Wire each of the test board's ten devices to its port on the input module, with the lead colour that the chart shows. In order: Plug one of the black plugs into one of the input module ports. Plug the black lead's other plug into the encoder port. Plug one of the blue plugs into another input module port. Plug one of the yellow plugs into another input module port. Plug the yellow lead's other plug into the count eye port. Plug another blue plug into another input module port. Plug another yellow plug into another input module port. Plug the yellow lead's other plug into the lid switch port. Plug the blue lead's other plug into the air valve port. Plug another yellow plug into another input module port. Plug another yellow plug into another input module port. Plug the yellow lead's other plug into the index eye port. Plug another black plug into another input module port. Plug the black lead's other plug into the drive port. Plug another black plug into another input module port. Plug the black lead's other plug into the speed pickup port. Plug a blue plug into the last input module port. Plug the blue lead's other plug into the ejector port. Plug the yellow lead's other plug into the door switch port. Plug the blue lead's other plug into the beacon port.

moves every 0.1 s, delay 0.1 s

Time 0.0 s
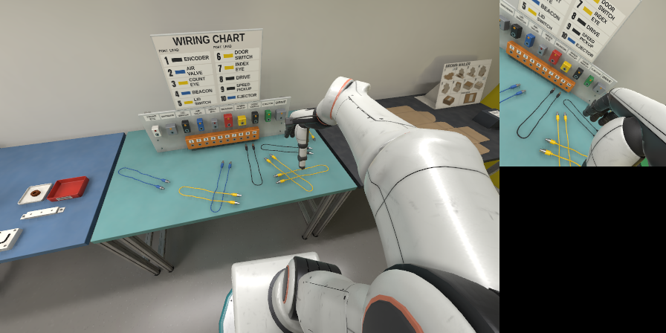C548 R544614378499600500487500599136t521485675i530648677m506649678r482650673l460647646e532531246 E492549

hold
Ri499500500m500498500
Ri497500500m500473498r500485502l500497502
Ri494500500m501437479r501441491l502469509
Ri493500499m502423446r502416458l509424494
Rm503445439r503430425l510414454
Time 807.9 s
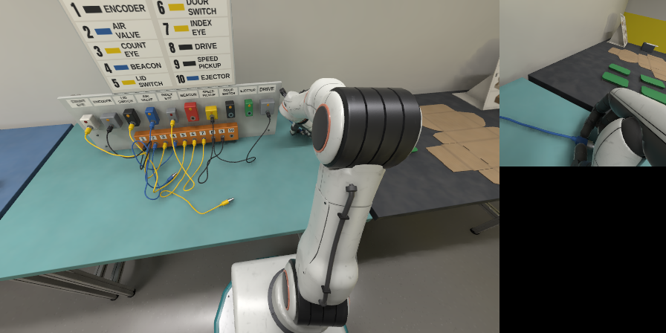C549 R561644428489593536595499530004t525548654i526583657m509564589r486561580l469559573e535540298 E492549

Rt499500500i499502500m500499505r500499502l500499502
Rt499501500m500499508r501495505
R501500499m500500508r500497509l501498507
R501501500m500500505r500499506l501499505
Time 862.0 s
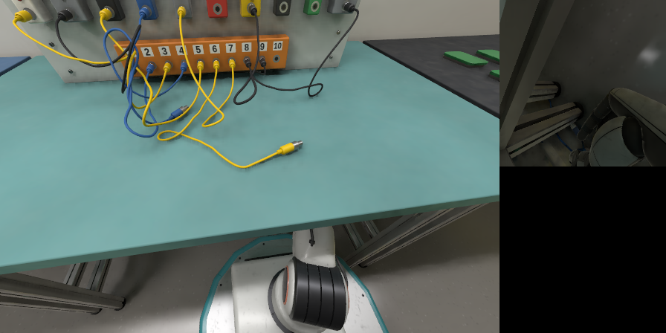C548 R586748458509522597546586476008t521545677i522588678m509561606r486557594l470556585e552617354 E492549

R501500505
R501500505
R501500505
R501500504
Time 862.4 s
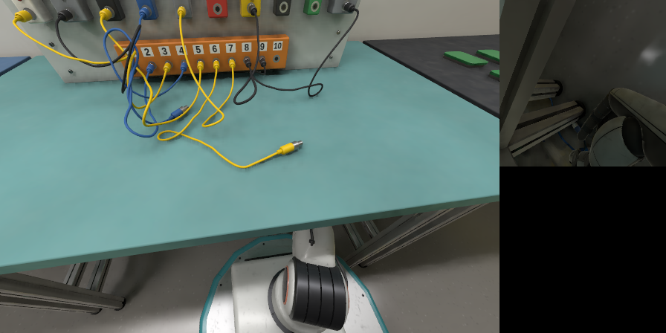C548 R586749460509522597546586476008t521545677i522588678m509561606r486557594l470556585e552619354 E492549

R501499504
R501500504
R500500505
R500498505
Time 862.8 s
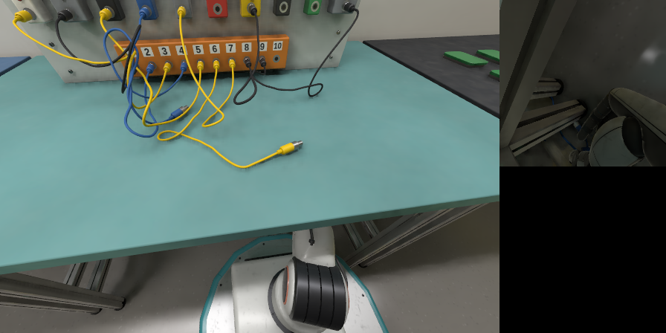C548 R586749462509522597546586476008t521545677i522588678m509561606r486557594l470556585e552620354 E492549

R500499505500500499500
R500500505
R500500504
R500500504
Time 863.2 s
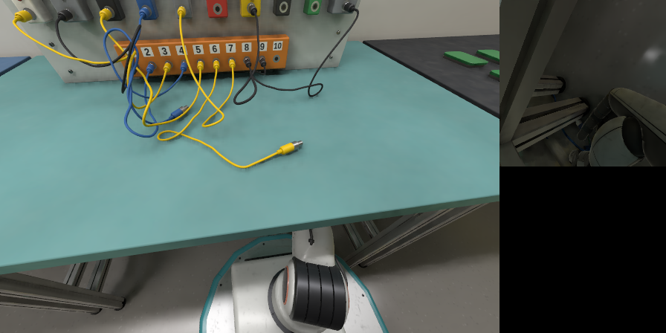C548 R586749465509522597546585476008t521545677i522588678m509561606r486557594l470556585e551622354 E492549

R500500504
R500500504
R500500503
hold
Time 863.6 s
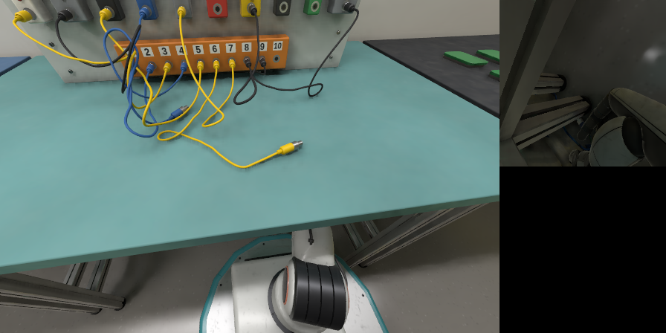C548 R586750467509522597546585476008t521545677i522588678m509561606r486557594l470556585e551624354 E492549

hold
hold
R500499501t500506500i500494500
R500499502
Rt500506500i501493500
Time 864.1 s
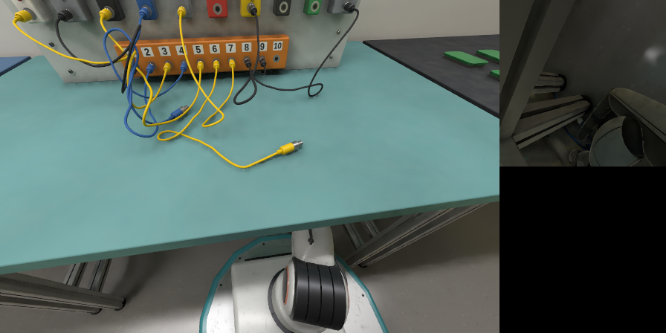C548 R586750467509522597546585476004t521548677i522585679m509561606r486557594l470556585e551624354 E492549

Rt500505500i501493500
Rt500505500i501494500
Rt500505500i501493500
Rt500505500
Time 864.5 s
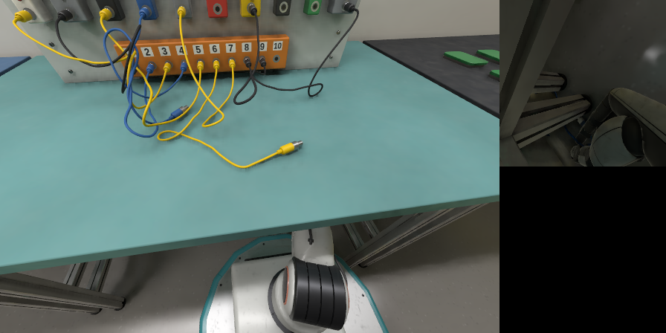C548 R586750467509522597546585476000t521555677i523577679m509561606r486557594l470556585e551624354 E492549

Rt500506500i501493499
Rt500507499
Rt500505499i500496499
Rt501514495i502486495m500500498r500500498l500500498
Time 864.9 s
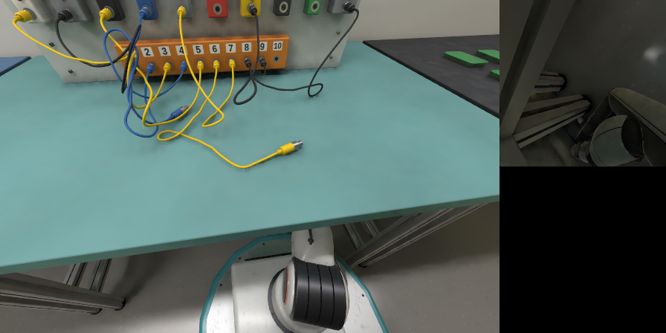C548 R586750467509522597546585476000t521556678i523576679m509561606r486557594l470556585e551624354 E492549

Rt502523491i504477491m500499495r500500496l500500496
Rt503529489i506470488r500500496l501500496
Rm500500495r500500496l501501496
Rm500500495r500500496l501501496
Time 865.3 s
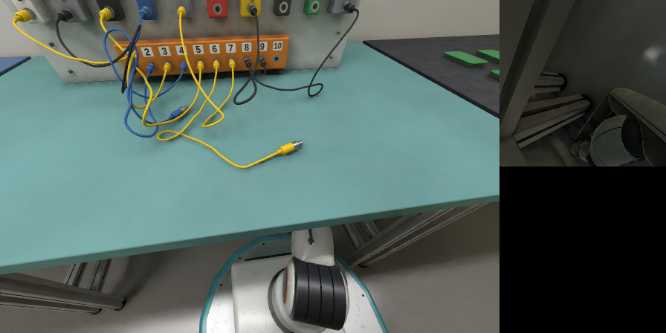C548 R586750467509522597546585476000t522559677i523575679m509561601r486557590l470556581e551624354 E492549

Rt502528489r500500496
Rm500500496r500501496l500501497
Rm500500496r500501496l500501497
Rm500500496r500501496l500501497
